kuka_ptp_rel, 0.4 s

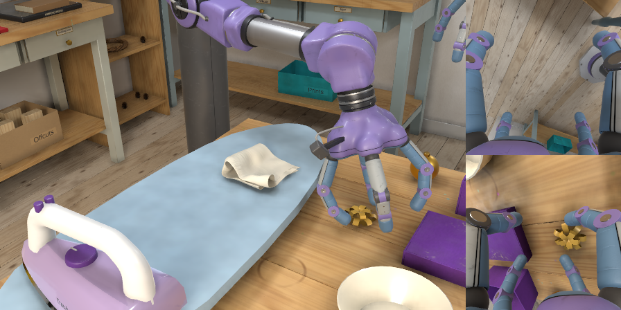R joints 54 1 37 25 -84 -111, 851 -272 46, 34 0 -94, -66 71 -24, 99, tips 0 -60 179, 60 0 179, 0 59 179, -59 0 179. L joints 54 0 61 116 153 -154, 736 258 194, 0 0 -100, 0 -100 0, 195, tips 0 110 179, 110 0 179, 0 -110 179, -110 0 179. Camera 1244 -911 551, -68 55 -48, 65 76 -4

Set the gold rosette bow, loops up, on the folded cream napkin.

R: PTP_REL {A1 0.12, A2 0.00, A3 -1.02, A4 -0.42, A5 1.13, A6 -0.44}
R: GRIP(99.4)
